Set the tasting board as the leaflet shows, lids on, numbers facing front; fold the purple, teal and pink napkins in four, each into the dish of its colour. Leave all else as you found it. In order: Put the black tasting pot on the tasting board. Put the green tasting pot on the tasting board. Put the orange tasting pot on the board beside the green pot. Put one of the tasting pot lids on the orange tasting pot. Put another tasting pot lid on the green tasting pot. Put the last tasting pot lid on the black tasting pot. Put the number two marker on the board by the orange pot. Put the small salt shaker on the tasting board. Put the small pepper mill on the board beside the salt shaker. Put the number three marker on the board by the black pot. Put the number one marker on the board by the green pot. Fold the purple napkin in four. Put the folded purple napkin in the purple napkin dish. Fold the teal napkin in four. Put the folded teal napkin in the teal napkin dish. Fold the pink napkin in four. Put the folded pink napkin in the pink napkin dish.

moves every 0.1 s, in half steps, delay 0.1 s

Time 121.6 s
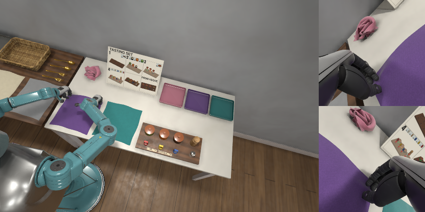C563 R410804397500600500526500596011t515535624i521561626m504561625e449738318 L352804411500600500473500404009t515464625i521441626m504439625e287740347

Rt500504500i500494500m500495500 Lt500495500i500506500m500505500
Rt500504500m500495500 Lt500495500i500506500m500505500
Ri500495500m500495500 Lt500494500i500507499m500505500
Rt500504500i500494500m500495500 Li500507499m500505500
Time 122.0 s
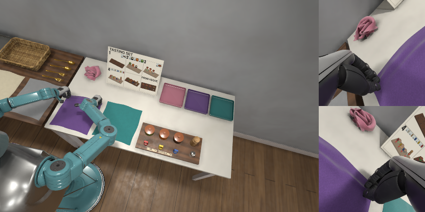C563 R410804397500600500526500596001t515539625i521555626m504555626e449738318 L352804411500600500473500404000t515459625i521447626m504445626e286740347

Rt500506500i500494500m500494500 Lt500494499i500506498m500506499
Rt500504500i500493499m500494500 Lm500506500
Rt501506498m500497498 Lm500507499
Rt502517494i499487495m500494496 Lt501484495i498508497m501504497
